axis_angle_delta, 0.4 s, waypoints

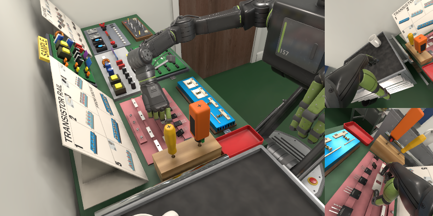R 575 -117 838, 0 0 -100, 10 99 -1, 31, tips 16 15 108, 16 79 109, 6 44 67, -9 41 59, -21 40 54. L 458 289 1124, 0 0 -100, -100 0 0, 96, tips 15 12 123, 21 -106 124, 4 -106 125, -13 -107 122, -28 -104 102. Base. Camera 814 425 1431, -30 -67 -68, -87 49 -10

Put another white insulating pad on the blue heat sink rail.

right position: -7.8 1.1 3.1; rotation: 0.00 0.98 -0.22 0.1; gripper: 1.6; thumb: -0.1 0.3 -0.1; index: 0.0 -0.4 -0.1; middle: 0.0 0.1 -0.3; ring: -0.1 0.1 -0.1; little: 0.0 0.1 -0.1
left position: -0.1 0.0 0.0; rotation: 0.77 -0.62 0.11 0.1
base: 0.0 0.0 0.0
